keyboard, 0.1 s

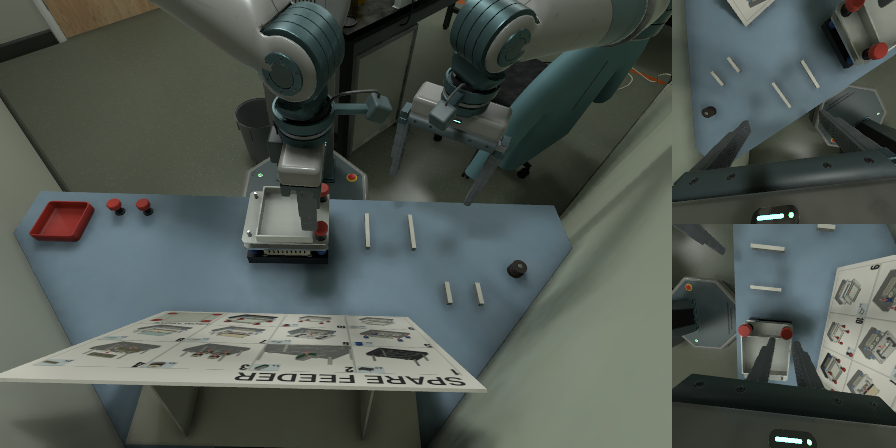R -30 436 316, 0 100 0, -7 0 -100, 32. L 181 451 398, 0 100 0, -88 0 47, 128. Base. Camera 578, 2 83 56, 100 -2 0

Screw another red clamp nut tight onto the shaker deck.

R> a20 f1 w6 q9
